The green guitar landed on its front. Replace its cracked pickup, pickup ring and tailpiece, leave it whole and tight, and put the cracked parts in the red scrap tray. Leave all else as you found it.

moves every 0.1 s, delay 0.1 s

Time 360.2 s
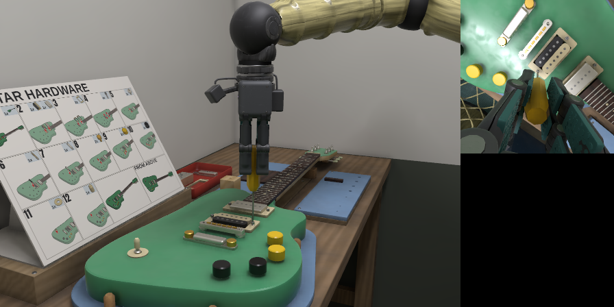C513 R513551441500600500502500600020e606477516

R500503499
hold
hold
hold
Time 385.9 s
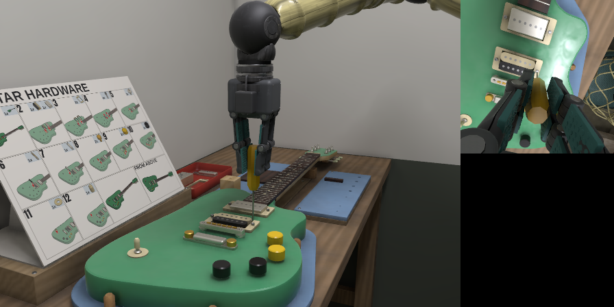C513 R513550442500600500598500479020e607465511

R499499499500450500500
R499500499500450500500e499513505
R500500499500450500500
R500500499500450500500e499511504
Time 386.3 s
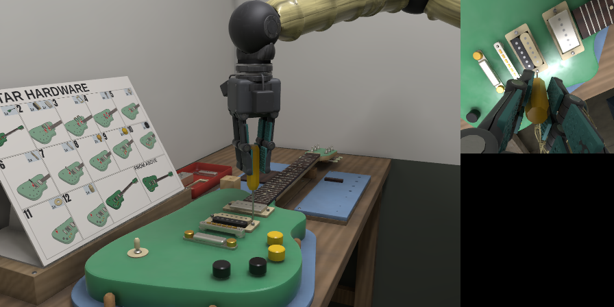C513 R512550441500600500585500553020e606470513

R500499500500450500500
R500500500500454500500e500510504
R500500499500473500500
R500500499500491500500
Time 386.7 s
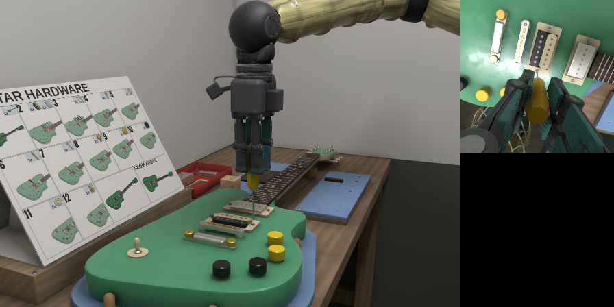C513 R512550441500600500531500595020e606474515

hold
hold
R499501500
R499503500
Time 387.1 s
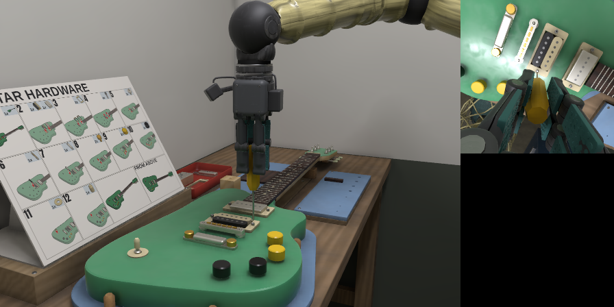C513 R512550441500600500528500596020e606474515

R499505499
R499505499
hold
hold
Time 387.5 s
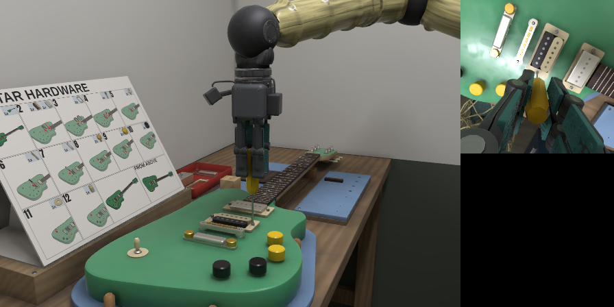C513 R512552441500600500528500596020e605475514

R500500499500521501500e500498499
R500501499500542501500
R500501499500550501500e501491497
R500501499500551500500
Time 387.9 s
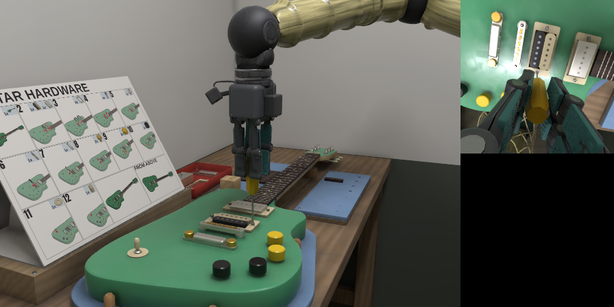C513 R512552441500600500564500577020e605472514

R500501499500552500500e501491497
R501501499500553501500
R501501500499552501500e503491497
R500501500499552500500
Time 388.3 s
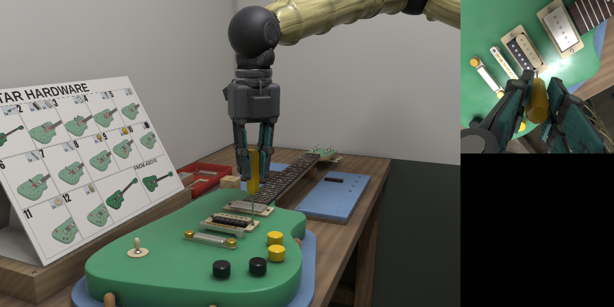C513 R513552441499600501600500508020e606467512

R501502500499553500500e500490495
R500502498500553500500
R500501498500552500500e499488494
R500501498500552500500
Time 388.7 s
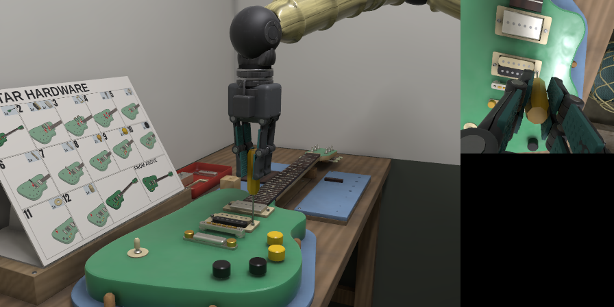C513 R513552441500600501575501434020e606461509

R500501499499552500500e501488494
R500501499499552500500
R500501498500552500500e500486492
R500501498500553500500
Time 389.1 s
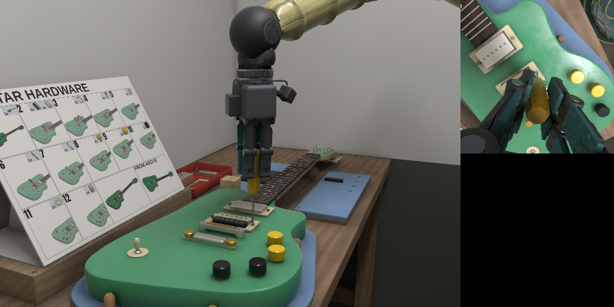C513 R513552441500600500506500400020e606455505

R499501498500553500500e499484490
R499501498500552500500
R500501498499552501500e499482487
R500501499499553501500e500482487
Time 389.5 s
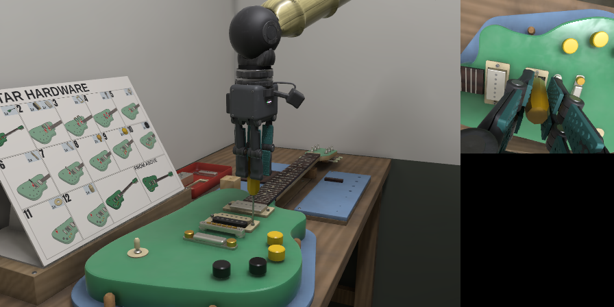C513 R513552441500600501432501427020e606446500

R500501499499554500500e499481485
R500501499499555500500e497480482
R499501498500555500500e497478479
R499501498500555500500e495477476
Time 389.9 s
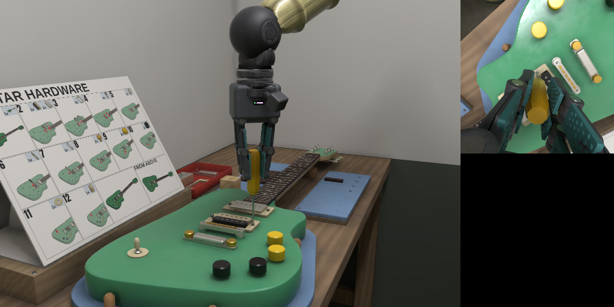C513 R513552441500600500400500500020e605437492

R499501498500552500500e495478476
R499501498500536500500
R500501499499519500500
R500500500500499500500
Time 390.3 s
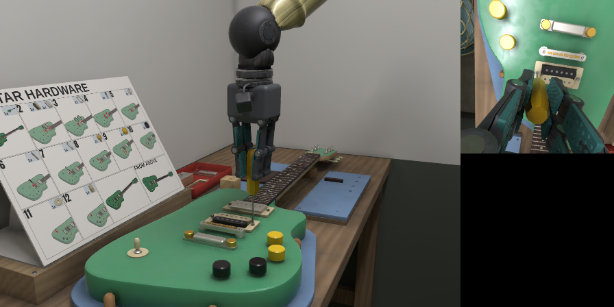C513 R512552441500600501420500560020e604430484

hold
hold
hold
hold
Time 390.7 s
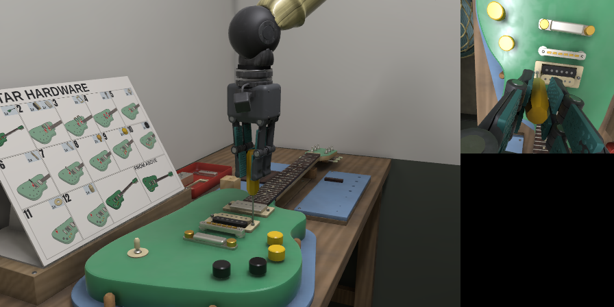C513 R512552441500600501417500556020e604430484

R500499500500495500500
R500498500500491500500e502506507
R500496500500492500500
R500494499500494500500
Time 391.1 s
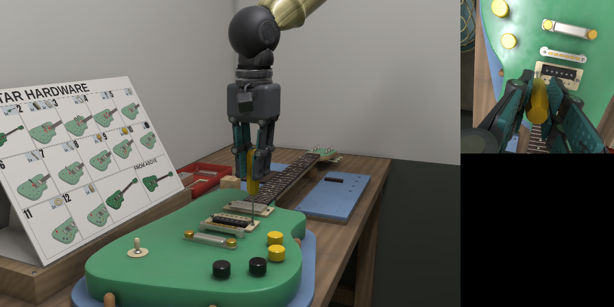C513 R512552441500600500412500548020e605432486

R500494499
hold
hold
hold
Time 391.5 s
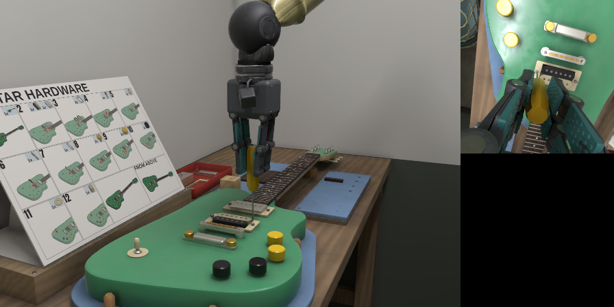C513 R512551441500600501411500545020e605432486

hold
hold
R498494500500484500500
R497489501500467500500e505513516
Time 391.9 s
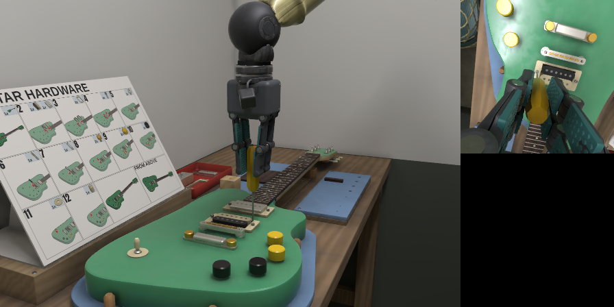C513 R512550441500600501407500536020e605432487

R496490503500457500500e504520521
R494494504500451500500e501523521
R492497503500449500500e499524519
R492498503500448500500e498523517
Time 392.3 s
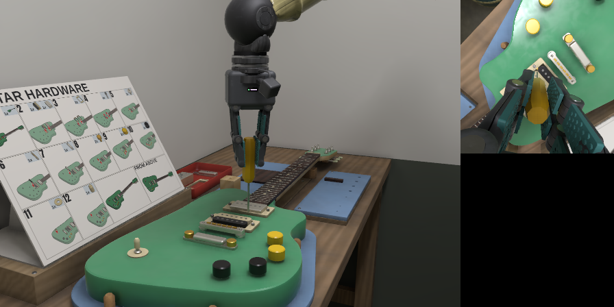C513 R509546442500600501406500467020e606442496

R494499503500448500500e498522516
R494500503500448500500e497521514
R494501502500448500500e497521512
R494500502500448500500e497520511
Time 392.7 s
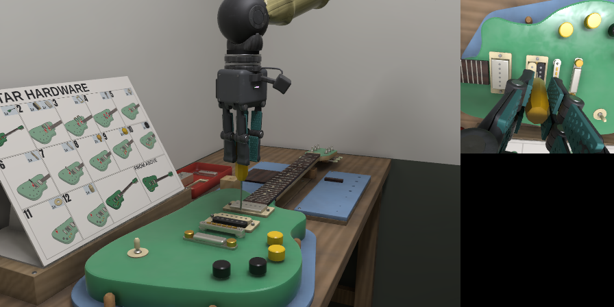C513 R507546443500600500457500409020e605451503

R494499503500448500500e497519510
R494499503500448500500e497517508
R495500502500449500500e497516507
R494500502500450500500e496515506
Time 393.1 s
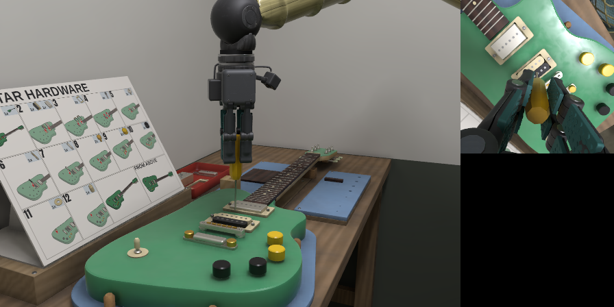C513 R504546445500600500534500406020e603459506

R494500502500451500500e496515506
R494500502500450500500e497515506
R496500502501450501500e497514505
R496500502500450501500e497513504
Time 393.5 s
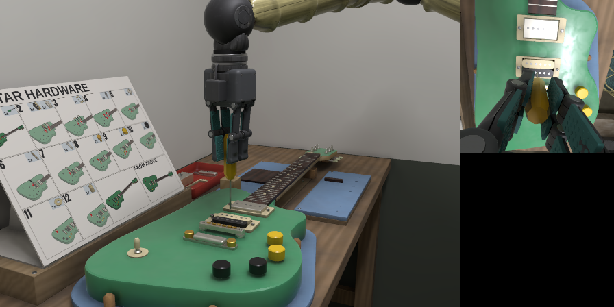C513 R502546446500600500589500455020e602465509

R494499502500451500500e496512503
R493500503500451500500e495512503
R493500503500450500500e495512503
R493500503500450500500e496512503
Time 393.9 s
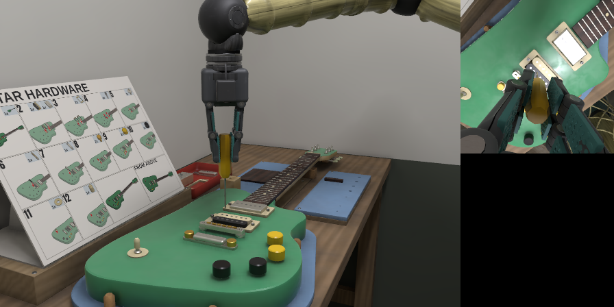C513 R499546447500600499596500529020e600471510

R494500503500451501500e496511502
R493500503500451501500e496511502
R491500504500451500500e495511501
R492501503501452500500e494510500
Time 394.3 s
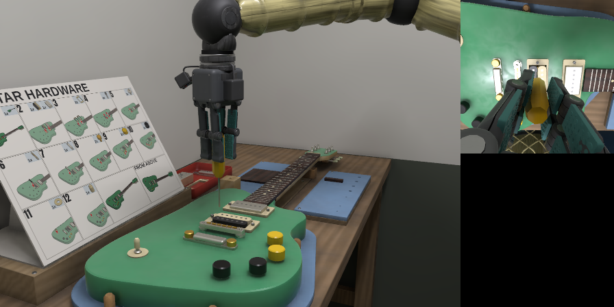C513 R495546449500600499550500586020e598476511

R492503503501455500500e494510500
R493502502500464500500
R496501501500481500500
R499499500500494501500
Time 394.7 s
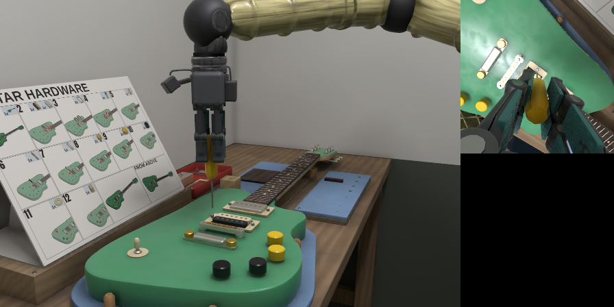C513 R493547450500600500502500600020e596479511

R501499499
hold
R500501500500505500500
R501504499500516500500
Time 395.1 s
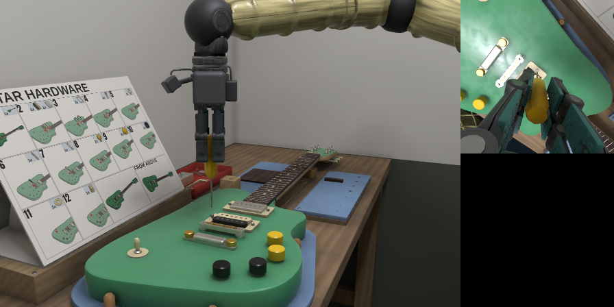C513 R493548450500600500504500600020e596479511

R501507499500525500500e500500500
R501507499500528500500e499501500
R501507499500524500500
R501506499500513500500
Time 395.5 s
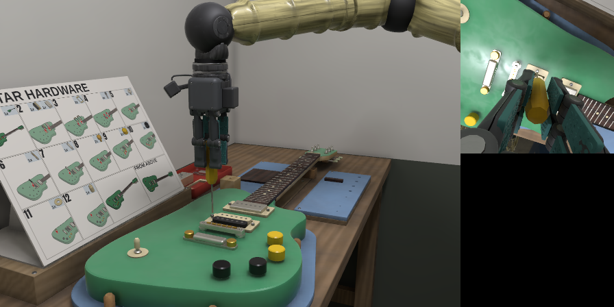C513 R493551450500600500540500592020e596478511

R501505499
hold
hold
hold
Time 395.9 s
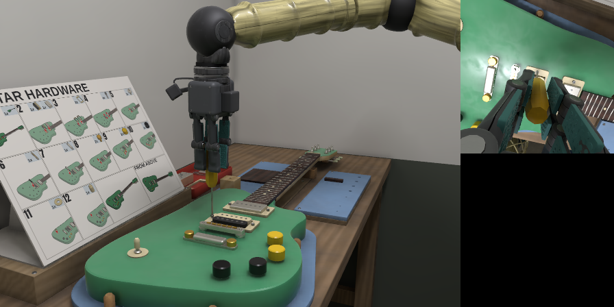C513 R493552450499600500543500590020e596478511

R500501500499521499500
R500501500499543499500e499494497
R501501499500551499500
R501501499500551499500e500492497
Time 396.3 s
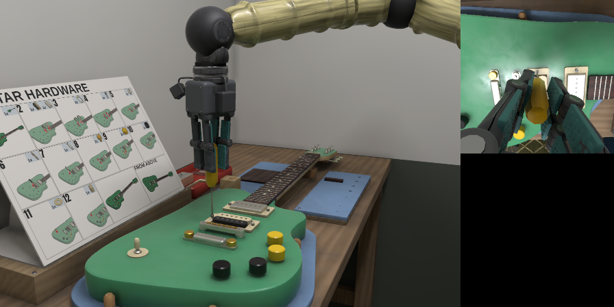C513 R493552450499600500582501557020e596475510

R502501499500551499500
R502501500499551499500e501491497
R503501499499552499500e501491497
R502501498500552499500e499490495
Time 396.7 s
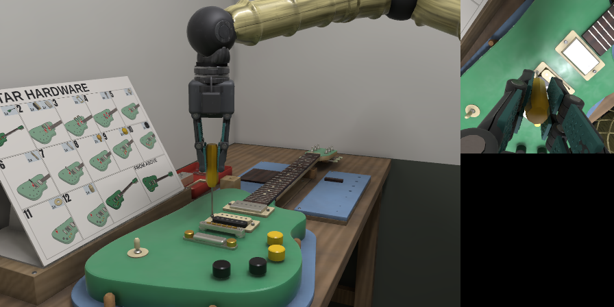C513 R494552450498600500598502482020e597471509

R501501498500551498500
R501501498499551498500e498489494
R502501498499552499500
R502501498499552499500e499487493
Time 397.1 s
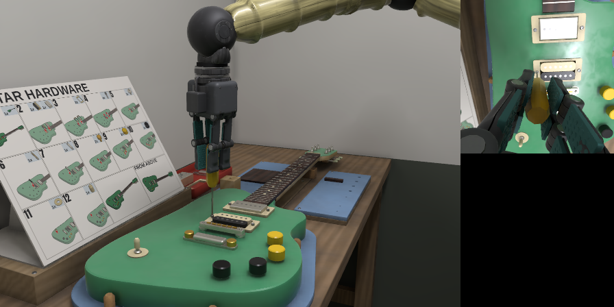C513 R494552450498600501557502418020e597465506

R501501498499551499500e498490493
R500501498499551498500
R500501499498552498500e497487491
R501501498499552499500e498487492
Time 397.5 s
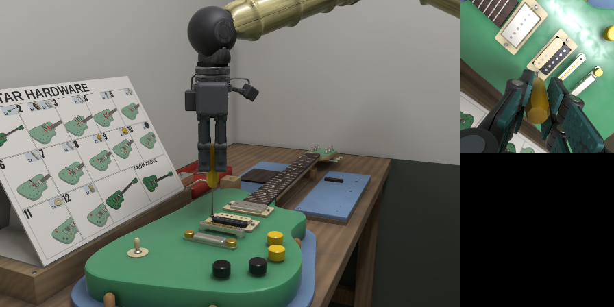C513 R494552450499600501482501402020e597459502

R501501498499551499500
R501501498499552499500e498484489
R501501498499553499500
R501501499499554499500e497483486
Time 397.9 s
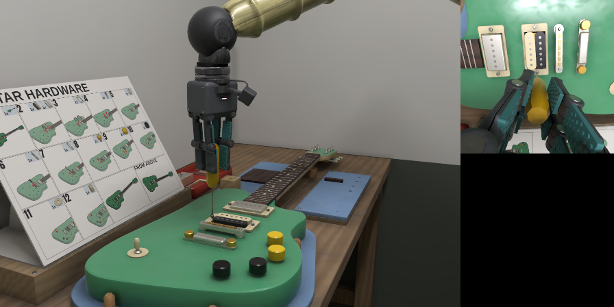C513 R494552449499600501417499444020e596451497

R500501499499554499500e495484485
R500501499499554499500
R500500499499554499500e494480480
R500500498500554499500e494481480
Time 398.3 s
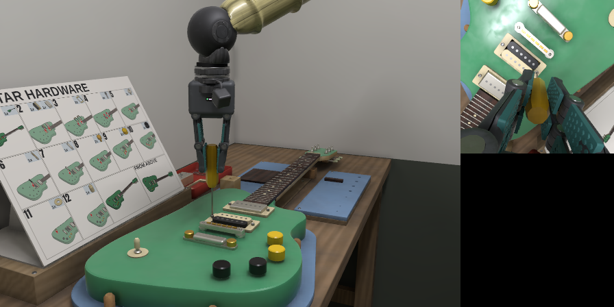C513 R493552450499600500403499522020e595443490

R500500498500555499500
R500499499499550499500e494481477
R501496499499527499500
R501493498500500499500
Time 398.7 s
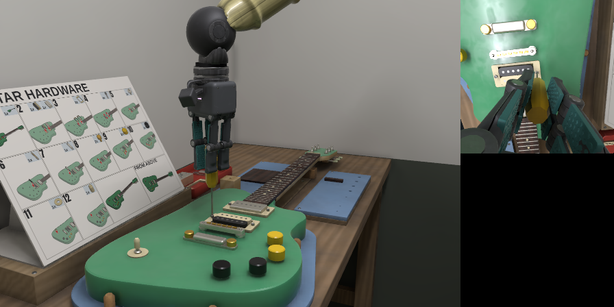C513 R493552450499600500436499577020e594435482

R502493499499472499500e503511513
R501497498500453499500e504521523
R501501500500446500500
R500501500500445500500e504522522
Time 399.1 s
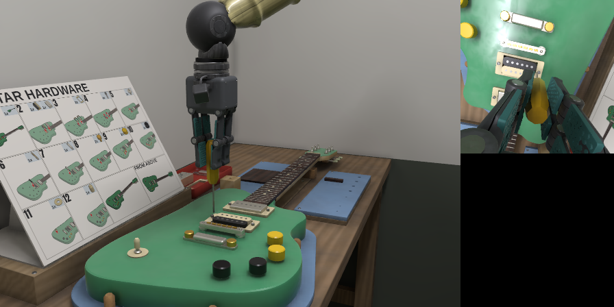C513 R494550449500600500404500528020e596442489

R501499499500445500500
R501499499500445500500e502521518
R501500500500446500500
R500501501500447500500e501520514
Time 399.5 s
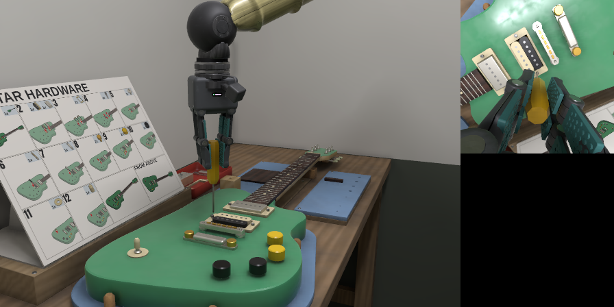C513 R494550449500600500415500448020e597451497

R500500500500448500500e501521513
R501500500500447500500
R500499500500447500500e500517510
R500500500500448500500
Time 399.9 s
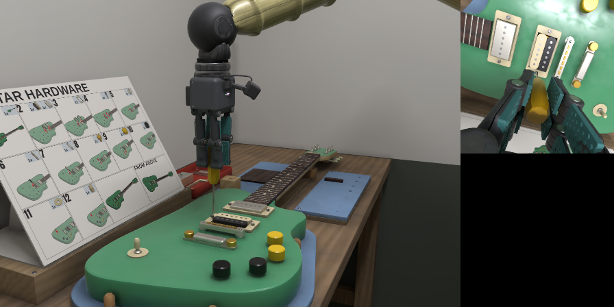C513 R494550449500600500478500402020e597459502

R500500501500448500500e500516509
R500500500500447500500
R500499500500447500500e499515507
R499499500500448500500
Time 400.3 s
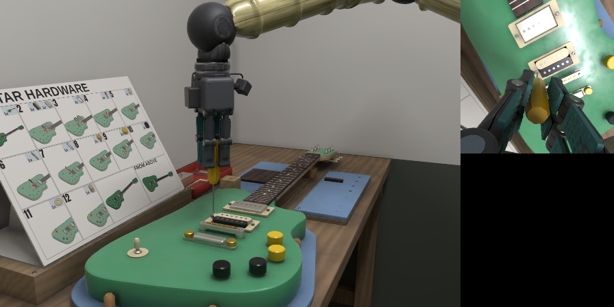C513 R494550450500600500555500416020e597465506

R499500500500448500500e499514506
R499500499500448500500
R500500500500449500500e499513505
R500500500500450501500
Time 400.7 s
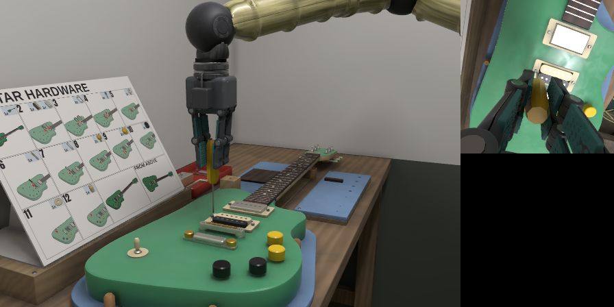C513 R494550450500600500598500480020e597471508

R500500500500450501500e500512505
R499500499500450500500
R499500499500450500500e498511503
R499500499500450500500
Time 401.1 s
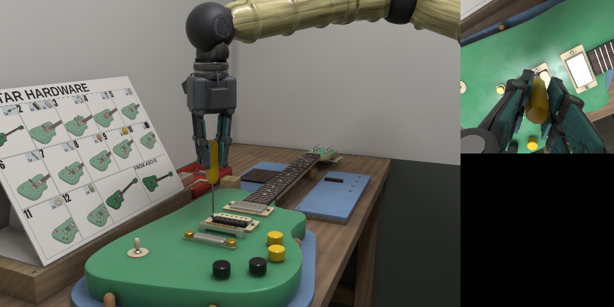C513 R493550450500600500585500553020e597475510

R500500499500450500500e499510503
R499499499500450500500
R500500499500463500500e499508502
R500500499500483500500
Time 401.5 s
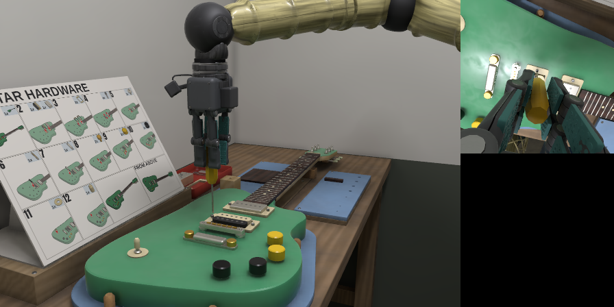C513 R493550450500600500532500595020e596479511

hold
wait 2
R499501499
R499503500
R499504500
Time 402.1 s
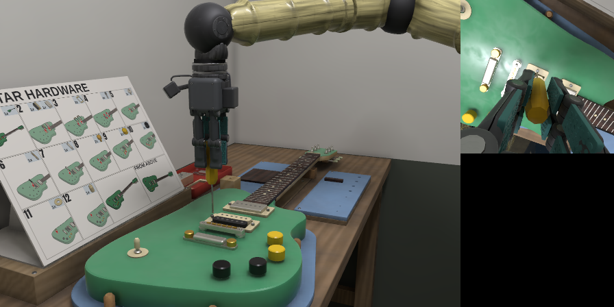C513 R493550450500600500529500596020e596480511

R499504500
R500503499
R500501499
hold
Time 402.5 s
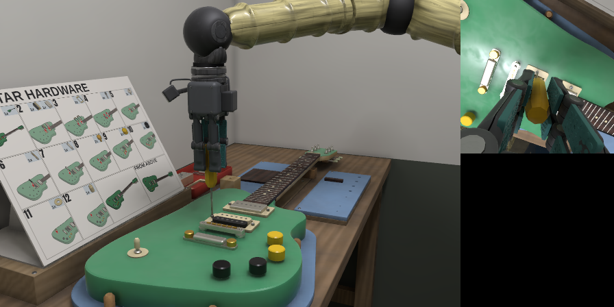C513 R493552450500600500529500596020e595480511

hold
R500501499500521500500
R501501499500543501500e500494498
R500501500500550500500
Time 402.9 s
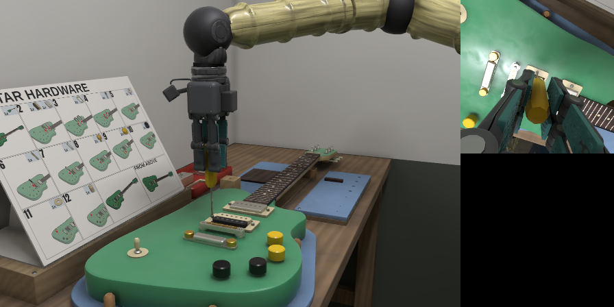C513 R493552450500600500549500587020e596478510

R500501499500550500500e499493497
R500501499500551500500
R500501500500551500500e501491497
R501501499500551501500
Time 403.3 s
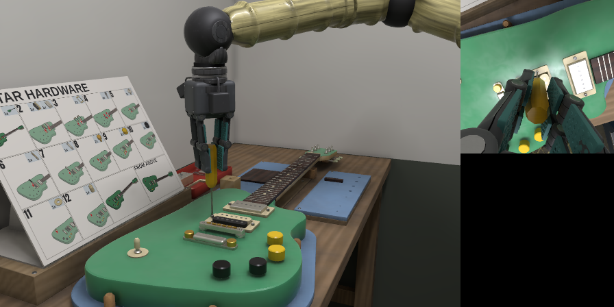C513 R493552450500600500596500528020e596474509

R501501499500551501500e501491497
R500501499500550500500
R500501500499550500500e500491496
R501501499500551500500
